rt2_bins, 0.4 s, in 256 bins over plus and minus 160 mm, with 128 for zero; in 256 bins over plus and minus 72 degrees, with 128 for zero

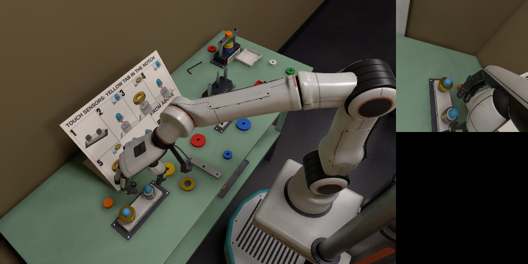R 497 345 960, 0 0 -100, 65 76 0, 57, tips 21 28 177, 34 106 178, 9 106 178, -14 57 94, -30 56 84. Camera 134 556 1749, 35 -47 -81, -82 -57 -2

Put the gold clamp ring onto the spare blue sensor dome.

0 128 128 131 128 128 129 148 128 128 128 128 128 128 128 128 128 128 128 128 128 128 128
